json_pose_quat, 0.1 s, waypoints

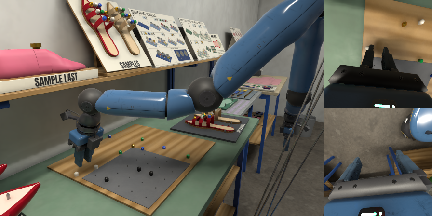R 101 -538 647, 0 0 -100, 0 100 0, 94. L 655 474 873, 33 -2 -94, -3 -100 1, 25. Base. Camera 82 894 1243, 51 -81 -28, -85 -53 0
{"right": {"position": [0.101, -0.538, 0.647], "rotation": [0.000, 0.000, -1.000, 0.000], "gripper": 0.094}, "left": {"position": [0.655, 0.474, 0.873], "rotation": [0.008, 0.985, -0.016, 0.170], "gripper": 0.025}, "base": [0.000, 0.000, 0.000]}

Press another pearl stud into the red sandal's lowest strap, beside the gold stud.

{"right": {"position": [0.102, -0.539, 0.646]}, "left": {"position": [0.663, 0.503, 0.866], "rotation": [0.000, 0.985, 0.016, 0.173], "gripper": 0.024}, "base": [-0.001, 0.000, 0.000]}
